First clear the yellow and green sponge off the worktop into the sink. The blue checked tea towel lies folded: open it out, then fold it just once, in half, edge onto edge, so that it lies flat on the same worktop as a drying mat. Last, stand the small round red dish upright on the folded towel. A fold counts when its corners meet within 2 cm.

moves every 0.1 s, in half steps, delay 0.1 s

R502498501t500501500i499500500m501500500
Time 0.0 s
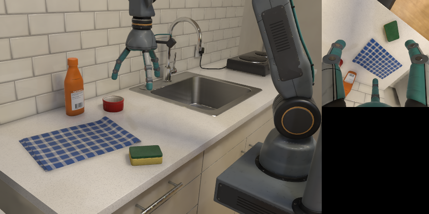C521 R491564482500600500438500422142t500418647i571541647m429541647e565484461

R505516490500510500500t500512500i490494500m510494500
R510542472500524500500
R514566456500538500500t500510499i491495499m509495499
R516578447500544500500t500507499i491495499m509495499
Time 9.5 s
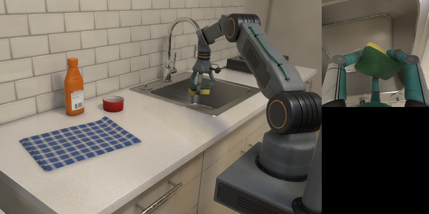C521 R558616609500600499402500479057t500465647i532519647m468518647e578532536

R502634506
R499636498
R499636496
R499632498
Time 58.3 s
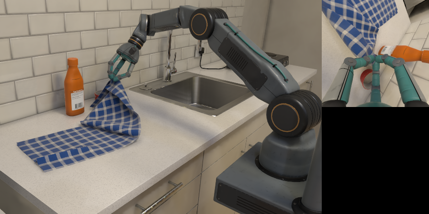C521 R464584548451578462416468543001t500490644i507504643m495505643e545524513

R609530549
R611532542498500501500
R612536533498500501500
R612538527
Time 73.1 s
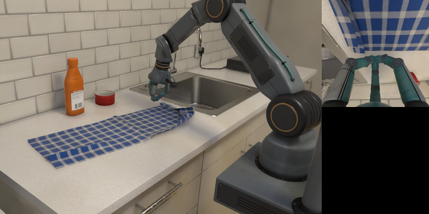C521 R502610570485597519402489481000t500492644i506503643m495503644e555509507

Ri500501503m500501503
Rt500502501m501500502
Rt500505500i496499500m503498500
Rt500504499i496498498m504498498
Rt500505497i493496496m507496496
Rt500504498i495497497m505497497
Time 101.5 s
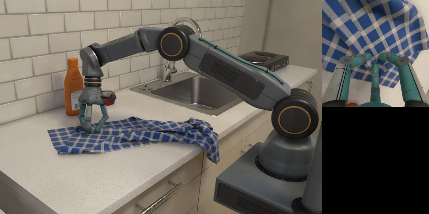C521 R449618500500596472413486453024t500480646i518510646m483510646e519536487

Rt500502501i498498501m501499501
R502500501t500504499i495497498m505497498
R501502504t500510496i488493494m512493494
R501504504t500513494i484491491m516490491
R501502504m512493493
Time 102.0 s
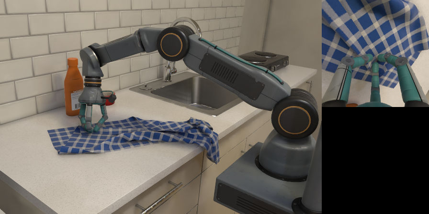C521 R449618500500596472413486453008t500487644i510506643m491505643e519536487

R503498503t500507497i492495496m507495496
R503496503m506495497
R503496503
R503496503t500508496
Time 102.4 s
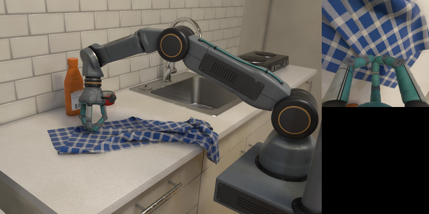C521 R449618501500596472413486453001t500488644i506504642m495504642e518537487

Ri493495496m507495496
hold
R502496501t500509496
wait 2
R502494499i492495496
R504476493
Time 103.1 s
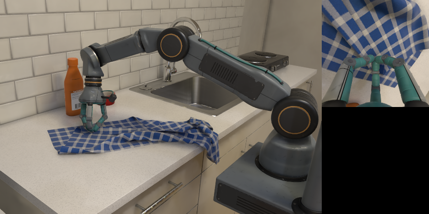C521 R449618501500596472413486453001t500489645i506504642m495504642e519537488

R508454485i492495495m507494495
R510438478t500510496
R512436476
R507454483t500510495i491495495m508494495
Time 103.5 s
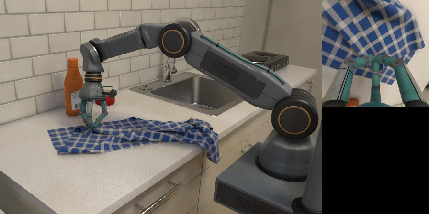C521 R449612499500596472413486453001t500489645i506504643m495504642e520533486

Rt500510495
hold
R502496499
Rm509493495
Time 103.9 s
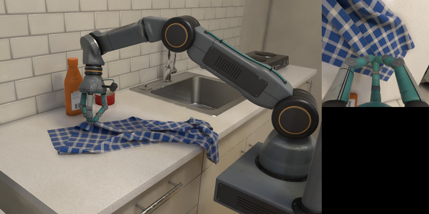C521 R450607497500596472413486453001t500489645i506504643m495504642e521529485

hold
hold
R504484480500496500500t500511494i490494494
R505462448500490500500
R507442419500486500500
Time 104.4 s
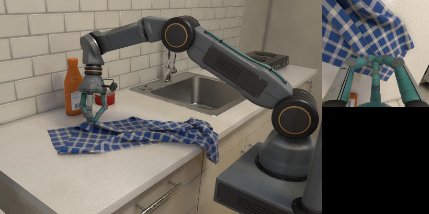C521 R450606495500596472413486452000t500489646i506504643m495504643e522527483

R507432404500484500500
R508430402500484500500
R508430402499484498500
R508432402499482498500
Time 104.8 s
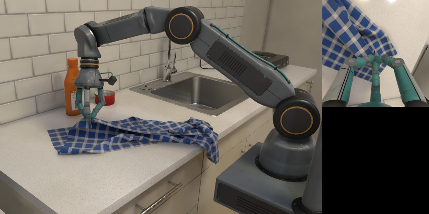C521 R451596482502596473417486446000t500489646i506503643m495504643e523521476

R509438399499482498500
R514450393500480500500
R521466389500480500500
R527490389498478499500
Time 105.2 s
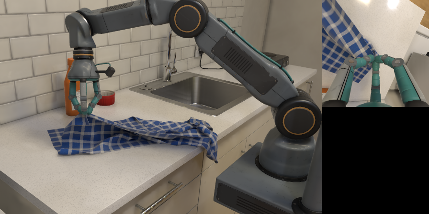C521 R452586464506596473423487437000t500489646i506503643m495504643e525515466

R532514392498478499500
R537536399498478499500
R540552404498478499500
R543564412498478499500
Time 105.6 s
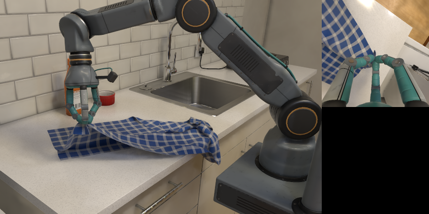C521 R456587445510596474432487428000t500489646i506504643m495504643e527510456

R544570416498478499500
R543572420498478499500
R542568423496478499500
R536564426496474499500
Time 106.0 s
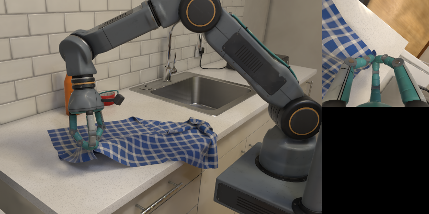C521 R464601429515596474443487419000t500489646i506503643m495504643e527510447

R534556431496470499500
R531552436495466497500
R530550439493466498500
R525538451493472498500
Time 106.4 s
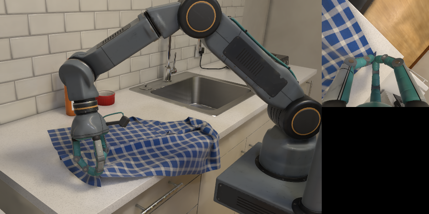C521 R470611417520595475458485410000t500489646i506503643m496504643e525513440

R516522470
R507506489
hold
hold
